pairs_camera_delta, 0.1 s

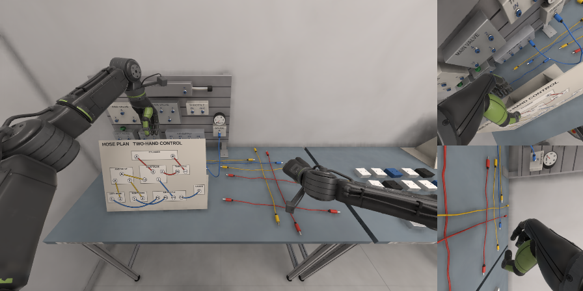R 317 124 582, 61 35 71, -50 -53 69, 13, tips 17 27 106, 17 67 108, 7 43 74, -10 41 66, -21 39 59. L -266 -52 576, 1 99 14, 2 14 -99, 49, tips 15 -15 124, 21 -79 125, 4 -78 125, -13 -80 121, -28 -81 109. Base. Head 0 37. Camera 1447, 0 -80 -61

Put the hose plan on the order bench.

R: position x=+0 y=+0 z=+0 grip=+1 thumb thumb_x=-1 thumb_y=+0 thumb_z=+1 index index_x=+0 index_y=+1 index_z=+0 middle middle_x=+0 middle_y=+0 middle_z=-1 ring ring_x=+0 ring_y=+0 ring_z=-1 little little_x=+0 little_y=+0 little_z=+0 | L: position x=+0 y=+6 z=+1 grip=-4 thumb thumb_x=+0 thumb_y=-2 thumb_z=+0 index index_x=+0 index_y=+2 index_z=+0 middle middle_x=+0 middle_y=+1 middle_z=+0 ring ring_x=+0 ring_y=+2 ring_z=+0 little little_x=+0 little_y=+0 little_z=+0 | base forward=+0 left=+0 turn_left=+0.0
